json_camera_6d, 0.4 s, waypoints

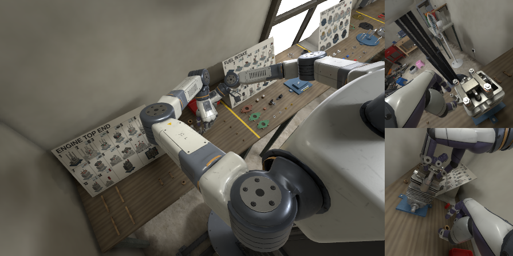R 66 -73 999, -18 65 74, -92 15 -36, 16, tips 23 25 125, 21 67 126, 7 44 74, -10 40 66, -21 39 60. L 42 -4 866, -14 61 78, -52 -71 47, 14, tips 15 -26 125, 15 -67 126, 6 -43 74, -10 -40 66, -22 -39 60. Base. Camera 950, 0 -54 -84
{"right": {"position": [0.066, -0.073, 0.999], "rotation": [0.344, 0.747, -0.569, -0.921, 0.149, -0.361], "gripper": 0.016, "thumb": [0.023, 0.025, 0.125], "index": [0.021, 0.067, 0.126], "middle": [0.007, 0.044, 0.074], "ring": [-0.010, 0.040, 0.066], "little": [-0.021, 0.039, 0.060]}, "left": {"position": [0.042, -0.004, 0.866], "rotation": [-0.844, 0.342, -0.414, -0.520, -0.714, 0.470], "gripper": 0.014, "thumb": [0.015, -0.026, 0.125], "index": [0.015, -0.067, 0.126], "middle": [0.006, -0.043, 0.074], "ring": [-0.010, -0.040, 0.066], "little": [-0.022, -0.039, 0.060]}, "base": [0.000, 0.000, 0.000]}

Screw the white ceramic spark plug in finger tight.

{"right": {"position": [0.066, -0.073, 0.999], "rotation": [0.344, 0.747, -0.569, -0.921, 0.149, -0.361], "gripper": 0.015, "thumb": [0.023, 0.025, 0.125], "index": [0.021, 0.067, 0.126], "middle": [0.007, 0.044, 0.074], "ring": [-0.010, 0.040, 0.065], "little": [-0.021, 0.039, 0.060]}, "left": {"position": [0.043, 0.002, 0.883], "rotation": [-0.487, 0.522, -0.700, -0.860, -0.428, 0.279], "gripper": 0.014, "thumb": [0.015, -0.026, 0.125], "index": [0.015, -0.068, 0.126], "middle": [0.006, -0.043, 0.074], "ring": [-0.010, -0.040, 0.066], "little": [-0.022, -0.039, 0.060]}, "base": [0.000, 0.000, 0.000]}
